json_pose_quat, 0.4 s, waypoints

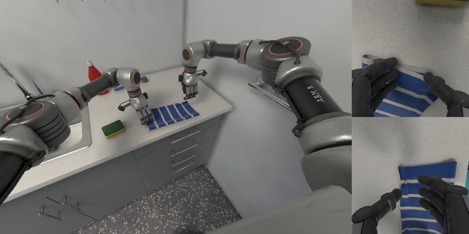R 726 -255 227, 11 2 -99, -98 -16 -11, 26, tips 0 -23 145, 23 21 147, 0 21 147, -23 21 146. L 675 4 161, -4 -7 -100, 92 39 -7, 43, tips 0 31 145, 23 -29 147, 0 -30 147, -23 -30 147. Base. Camera 128 -22 682, 68 -19 -71, -27 -96 0
{"right": {"position": [0.726, -0.255, 0.227], "rotation": [0.042, -0.762, 0.646, -0.036], "gripper": 0.026, "thumb": [0.000, -0.023, 0.145], "index": [0.023, 0.021, 0.147], "middle": [0.000, 0.021, 0.147], "ring": [-0.023, 0.021, 0.146]}, "left": {"position": [0.675, 0.004, 0.161], "rotation": [0.002, 0.553, 0.832, -0.042], "gripper": 0.043, "thumb": [0.000, 0.031, 0.145], "index": [0.023, -0.029, 0.147], "middle": [0.000, -0.030, 0.147], "ring": [-0.023, -0.030, 0.147]}, "base": [0.000, 0.000, 0.000]}

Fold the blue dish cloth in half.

{"right": {"position": [0.726, -0.254, 0.227], "gripper": 0.027, "middle": [0.000, 0.021, 0.146], "ring": [-0.023, 0.021, 0.147]}, "left": {"position": [0.675, 0.004, 0.157], "rotation": [0.003, 0.554, 0.832, -0.040], "middle": [0.000, -0.029, 0.147]}}
